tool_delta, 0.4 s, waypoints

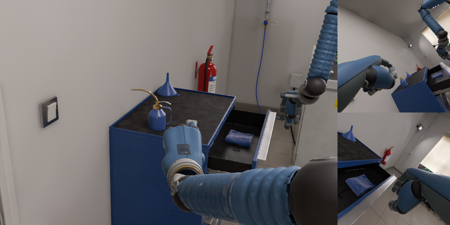R 586 671 1607, 0 98 20, 7 -20 98, 40, tips 26 57 198, 37 124 200, 7 123 200, -22 97 194. L 65 547 1011, -7 64 76, 6 77 -64, 0, tips 56 -124 151, 50 -175 193, 10 -64 104, -18 -60 95. Camera 840, 1 37 93, 100 -4 0

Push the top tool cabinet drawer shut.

R515469566494501491479t500502500i500480500m500480500r500495500 L499500501t500500500i500500501m500500500r500500500
